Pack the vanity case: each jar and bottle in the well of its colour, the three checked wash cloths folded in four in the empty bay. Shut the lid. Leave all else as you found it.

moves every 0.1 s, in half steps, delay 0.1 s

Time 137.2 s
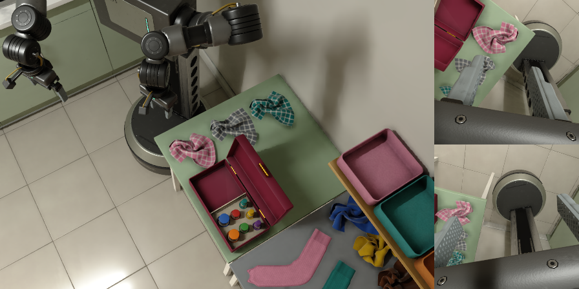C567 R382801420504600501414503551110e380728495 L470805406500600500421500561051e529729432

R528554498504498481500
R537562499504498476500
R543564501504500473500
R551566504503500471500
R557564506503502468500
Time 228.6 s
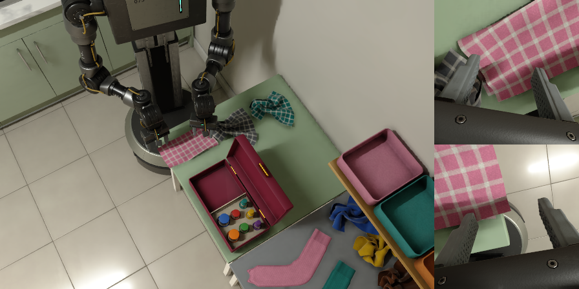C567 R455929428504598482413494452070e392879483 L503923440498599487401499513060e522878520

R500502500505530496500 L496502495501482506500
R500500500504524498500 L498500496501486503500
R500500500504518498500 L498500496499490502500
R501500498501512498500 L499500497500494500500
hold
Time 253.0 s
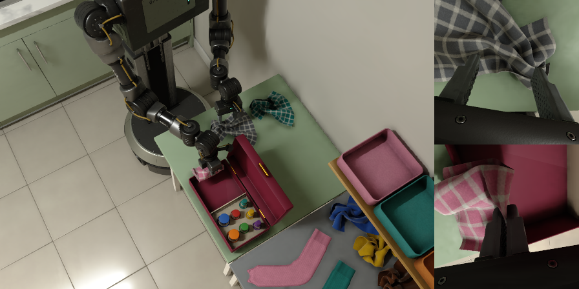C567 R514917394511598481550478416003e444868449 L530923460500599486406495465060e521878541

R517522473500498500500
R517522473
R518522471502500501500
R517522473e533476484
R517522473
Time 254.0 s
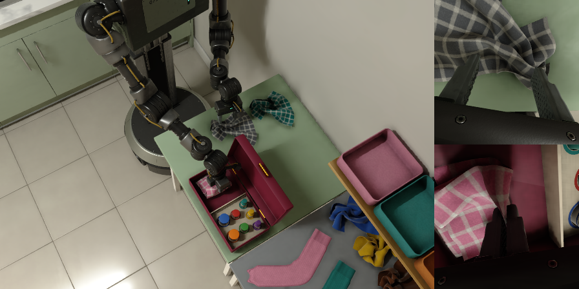C567 R522930379511597481550478416003e459856438 L530923460500599486406495465060e521878541

R509520484498500499500
R507514490498500499500
R503508495
hold
hold
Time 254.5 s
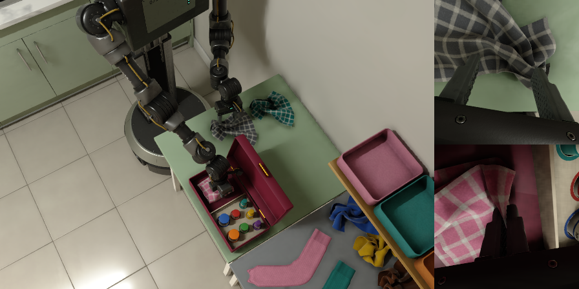C567 R525935376512597479550476417003e464849434 L530923460500599486406495465060e521878541

hold
hold
R501500498500500500514
R501500498500500500507
R501500498
hold
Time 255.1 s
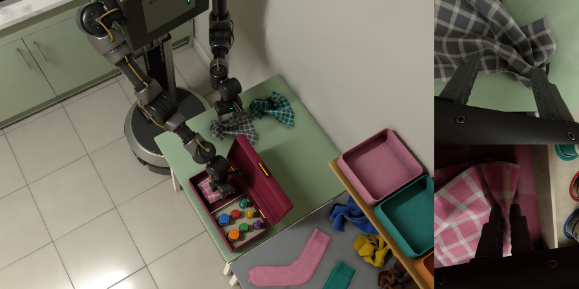C567 R525934376512597479550476417017e465848433 L530923460500599486406495465060e521878541

R500500500500500500508
hold
R502498497500500500507
R503494492498500499500
R505490489
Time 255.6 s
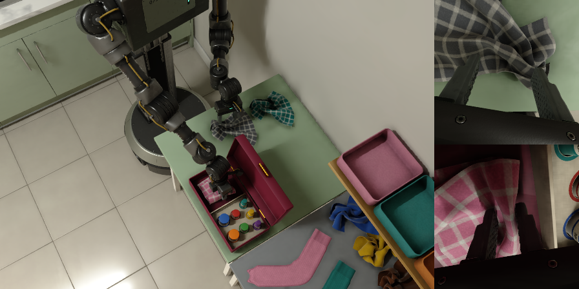C567 R525935375512597479550476417022e465847433 L530923460500599486406495465060e521878541

R505486489498500499500
R509480487
R507478490497500498500
R506474492495500497503
R499472497
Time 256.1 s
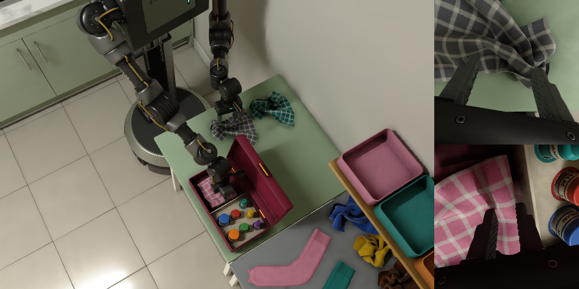C567 R527930372514596477549474417022e465846432 L530923460500599486406495465060e521878541

R496466499495500497507
R489464509495500497500
R482462519494500498507
R478460524494500498500
R477462526495500497500
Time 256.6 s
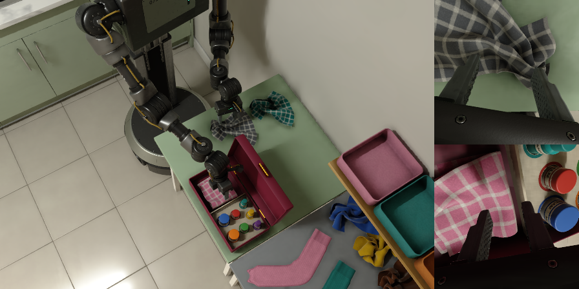C567 R525922374516595473549469418036e457856437 L530923460500599486406495465060e521878541

R481470521
R488480514498500499500
R494492505
hold
hold
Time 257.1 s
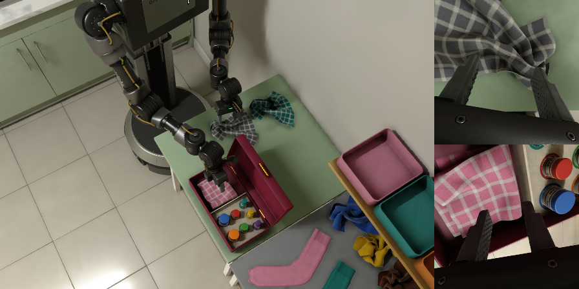C567 R521915378517594471548466419036e449863441 L530923460500599486406495465060e521878541

hold
hold
R495500507
R491500513500500500503 L498500499
R480502525502500501500 L498502499500502500500
R473502535504500501506 L497502498
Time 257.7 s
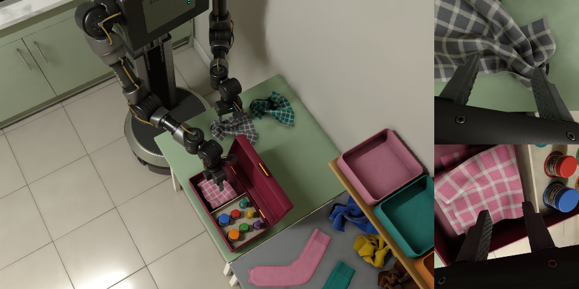C567 R520915380517594471548466419038e448864442 L530924459500599486406495465060e521878541

R463506550506500502500 L495502497500502500500
R456506557507502505504 L495502494500502500500
R451506563507502505500 L495504494500504500500
R450506565508500503504 L495504497
R450508568508500503500 L495504497500502500500
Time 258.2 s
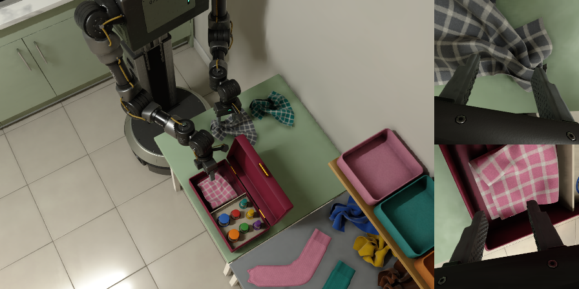C567 R510916392515596475548471417046e439871450 L529924458499599486406495467060e520878540

R450506565508502503503 L495504497500504500500
R449506567508502503500 L495504494
R449506567508500503504 L495504494500504500500
R452506566507500505500 L495504494
R454506563507502505500 L495504497500502500500
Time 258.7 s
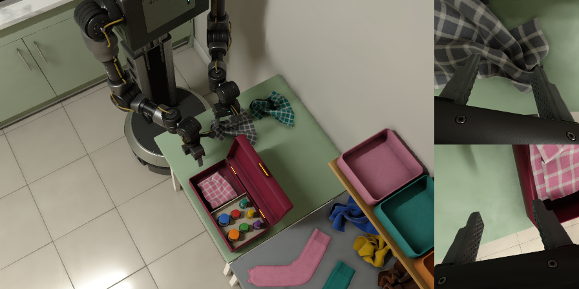C567 R496918411513597482548478415057e426877462 L528925457499599487405495471060e519878539

R458506554508502503500 L495502497500502500500
R468504543506500502503e467504523 L497502498
R478502531 L498502496500502500500
R486502520502500501500
R493502507
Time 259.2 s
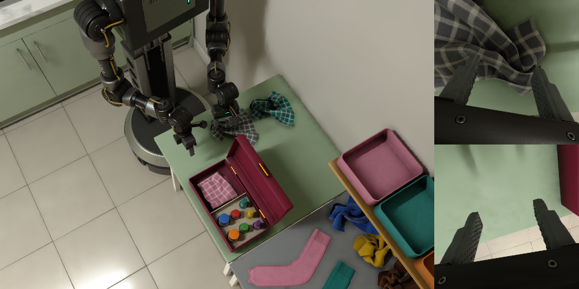C567 R488919423511598485548482414060e416879469 L526926456499599487404495472060e517877538

hold
hold
hold
B500500505
B500500518
R502500501 B500500536
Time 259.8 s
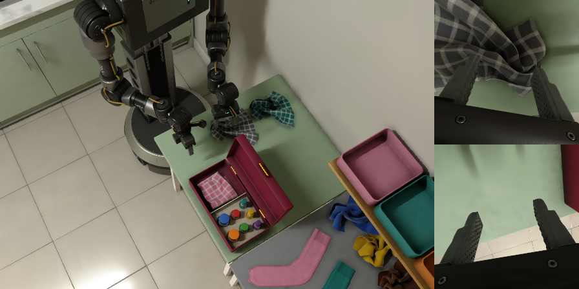C567 R487919423511598486548482414060e416879469 L527926456499599487404495472060e517877538

L503500502 B500500552
B500500561
R503500502 L502500504 B500500563
B500500557
B500500544
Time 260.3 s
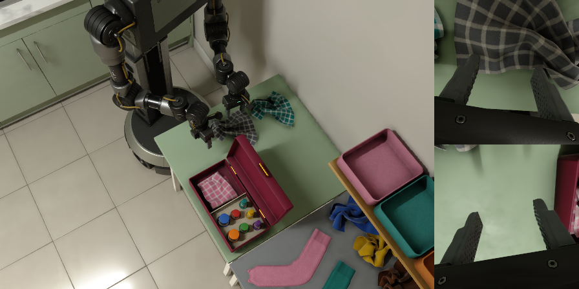C567 R508919432513598488563483425060e428879463 L540926471501599487411495455060e516877550

R497500498 B500500528
L498500496
R497500498
hold
hold
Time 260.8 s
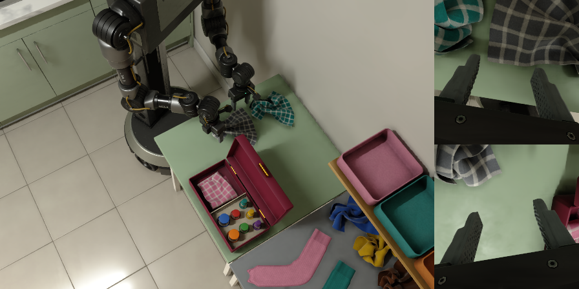C567 R517919437514598489570482431060e435879461 L545926479502599487415495447060e514877555

hold
hold
hold
hold
Le495502507
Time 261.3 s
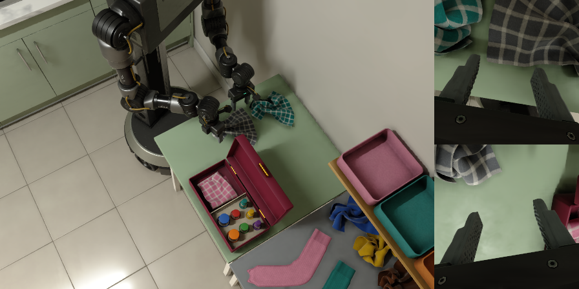C567 R516919437514598489570482430060e435879461 L545926479502599487415495447060e514877555

hold
hold
L501504498500498500500
L499514497502498501500
L501526496505494503500e494498491
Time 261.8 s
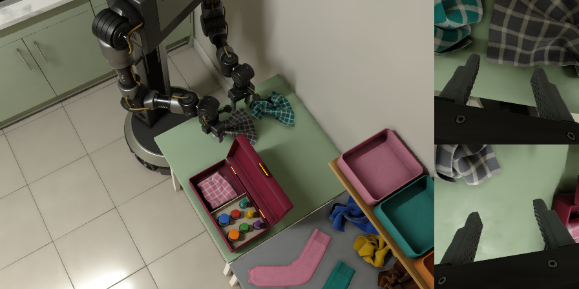C567 R516919437514598489570482430060e434879461 L545927479502599487416495446060e513877556

L503538495507492505500
L503542495507492505500
L502538497507494505500
L501532498
L498526499
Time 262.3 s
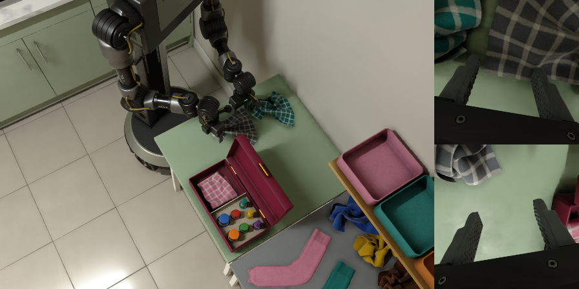C567 R516919437514598489570482430060e434879461 L546936478499600493419495441060e513876551

L500518500
L500512500
hold
L500504500
hold
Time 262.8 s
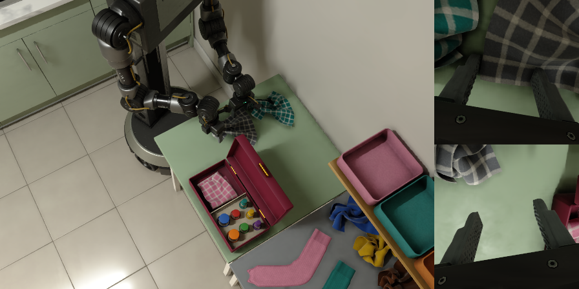C567 R516919437514598489570482430060e435879461 L546940478500600493419496441060e512876550

hold
L500504500499500502494
hold
hold
hold
hold
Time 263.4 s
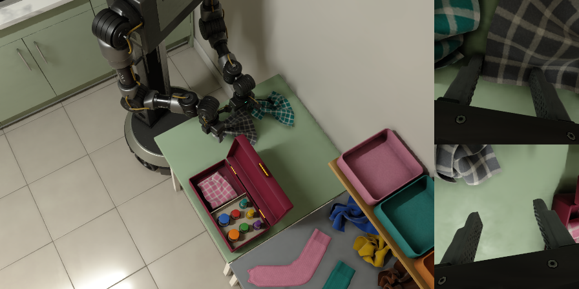C567 R516919437514598489570482430060e434879461 L546940478500600493419496441055e512876550

hold
L498504499499500502493
hold
hold
hold
L498504499499500502493
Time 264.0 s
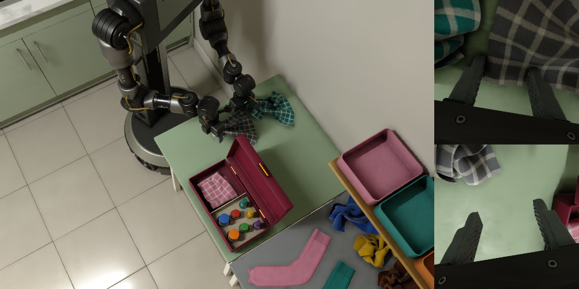C567 R516919437514598489570482430060e435879461 L546940478500600494419496441049e512876550

hold
hold
hold
L498502499499500502494
hold
L497502498497500501497
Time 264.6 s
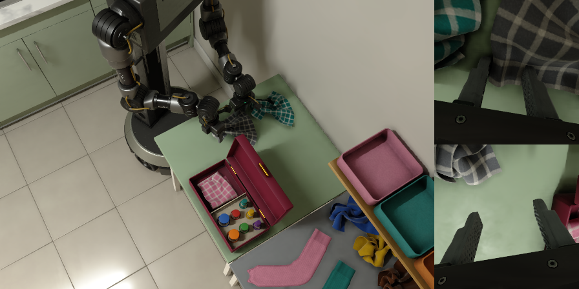C567 R516919437514598489570482430060e435879461 L546940478500600494419496441037e512876550

hold
hold
hold
L498504499500500500496
hold
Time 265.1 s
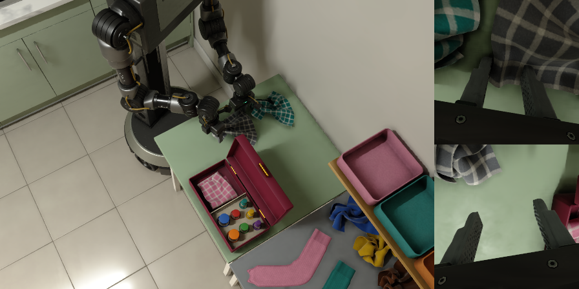C567 R516919437514598489570482430060e435879461 L546940478500600493419495441035e512876550

L500502500500500500497
hold
L498502499499500502495
hold
hold
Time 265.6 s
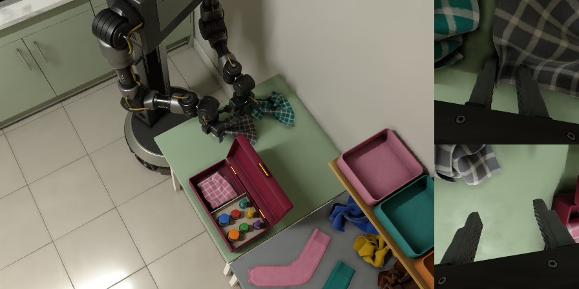C567 R516919437514598489570482430060e434879461 L546940478500600493419496441024e512876550

hold
L499502502500500500494
hold
hold
hold
L500502500500502500494
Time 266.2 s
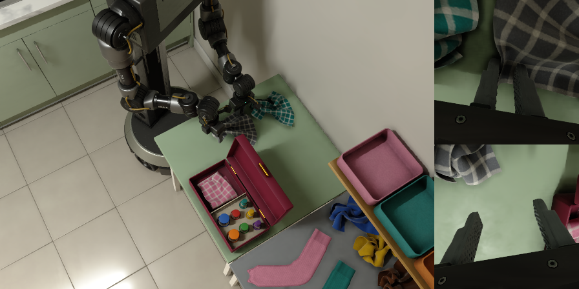C567 R516919437514598489570482430060e435879461 L546940478499600493420495441018e512876550

hold
hold
hold
L499502502502500501495
hold
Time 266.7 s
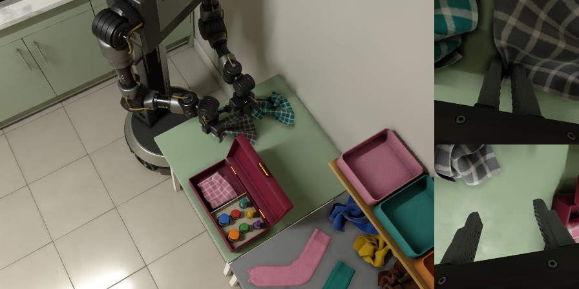C567 R516919437514598489570482430060e435879461 L546940478499600493419495441010e512876550

L500504500
hold
L500504500500500500495
hold
L502504501
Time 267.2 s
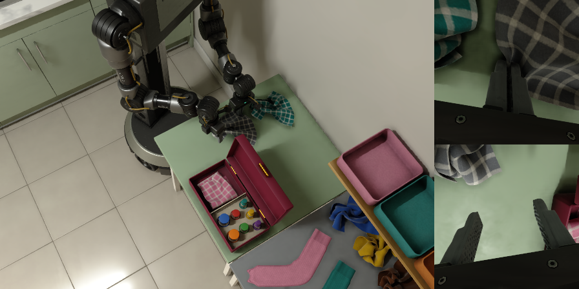C567 R516919437514598489570482430060e435879461 L546940478499600493419495441003e512876550

hold
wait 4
R503500502 L501502503
R507500505 L499500504499502497500
R511502508501500503500 L497496508
R517502514502498504500 L495494511499504497500
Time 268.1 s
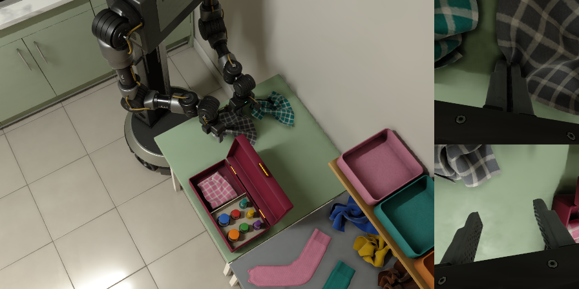C567 R517919437514598489570482430060e435879461 L546940478499600493419495441003e512876550

R523502519504498505500 L495488514499506497500
R527504524504498505500 L494486515498508496500
R532506524504500505500 L491484516498508496500
R531506522504500505500 L489486519498508496500
R531506522503498507500 L488488521498508496500
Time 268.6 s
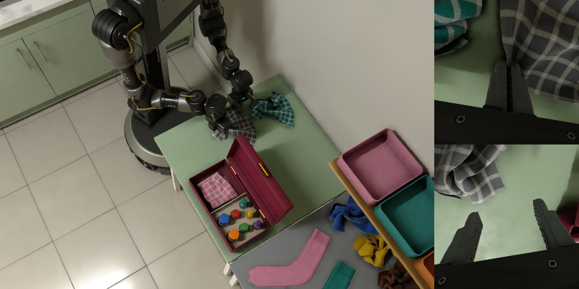C567 R523920442510599492571487431060e442878461 L544937481502600492416497446003e512878556

R534506521503498507500 L487490525498508496500
R535508520500500507500 L485494526499508497500
R535508517500500507500 L483496527497508498500
R534508514499498509500 L483496527497508498500
R534508514502498508500 L482496529497510498500
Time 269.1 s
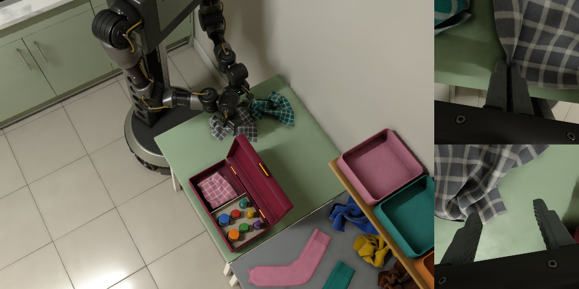C567 R532922447504600493572493431060e453876461 L541934488504599490412499452003e510879565

R533508516502500508500 L482496529498510496500
R531508514500500507500 L483496527497508498500
R530508513500498507500 L486496524497506498500
R522506510501498506500 L487498518498506499500
R517502507501500503500 L491500513
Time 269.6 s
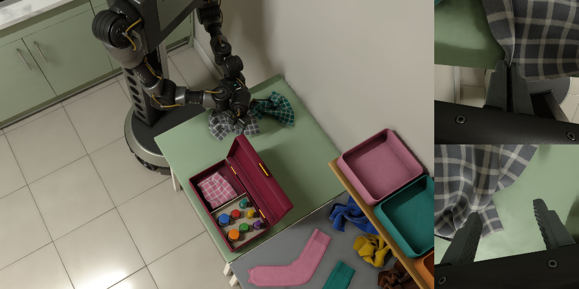C567 R540924450496600494573499432060e465872461 L536933495506599486409499459003e508880575

R509502504499500502500 L495500507500502500500
hold
hold
hold
hold
hold
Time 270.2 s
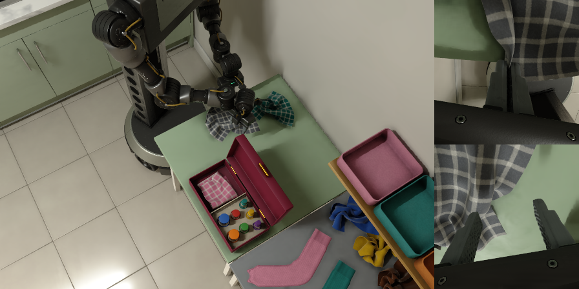C567 R542925451494600493573500432060e468870462 L535933496506599486408500461003e507880577

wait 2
R504504498500498500500
R508506496502496501500
R515510493502490501500
R518514491503484499500
R522516493503480499500
R522514496503476499500
